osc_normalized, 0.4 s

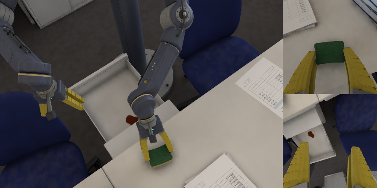R 703 -203 916, 0 0 -100, 10 -99 0, 110. L 838 134 734, 57 19 -80, 31 -95 0, 79. Camera 1138 160 1751, -49 -7 -87, 3 99 -10

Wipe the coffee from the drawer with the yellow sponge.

[0.000, 0.000, 0.000, 0.000, 0.000, 0.000, -1.00, -0.063, -0.027, 0.247, 0.001, -0.001, -0.022, -0.40]
